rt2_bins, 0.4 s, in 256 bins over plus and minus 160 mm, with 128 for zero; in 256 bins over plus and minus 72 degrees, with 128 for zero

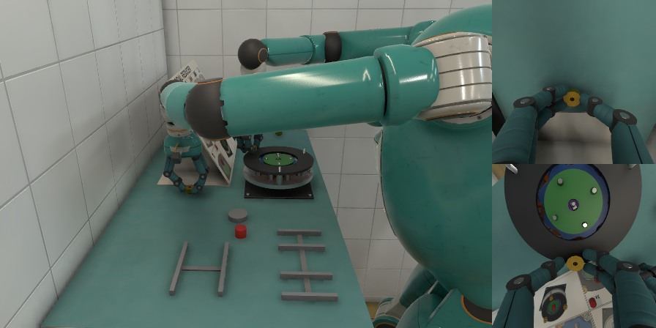R 473 -34 92, 0 0 -100, 6 100 0, 27, tips 0 -23 145, 12 21 146, -12 21 147. L 573 123 19, 0 -10 -100, 93 36 -4, 15, tips 0 16 144, 12 -16 146, -12 -17 146. Base. Camera 41 829 452, 43 -81 -39, -89 -46 0

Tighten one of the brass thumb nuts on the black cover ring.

0 129 128 128 128 128 219 201 128 128 128 128 128 128 128 128 128 128 128 128 128 128 128 255 128 128 128 128 128 128 128 128 128 128 128 128
